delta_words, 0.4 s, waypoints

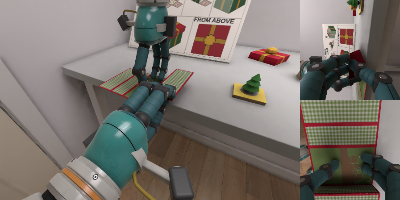R 5 152 280, 0 100 1, 50 -1 87, 40, tips 0 -29 145, 12 28 146, -12 28 146. L 24 135 179, 50 0 87, 0 100 0, 0, tips 0 5 145, 12 -7 146, -12 -7 147. Base. Head 8 38. Camera 169, 0 62 79, 100 0 0

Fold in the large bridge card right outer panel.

R down 2 tipaway 0 open 1i500503501m500501501 L right 11 up 4 near 7 tipaway 0t500486493i500510496m500512495 B500500500 E499500
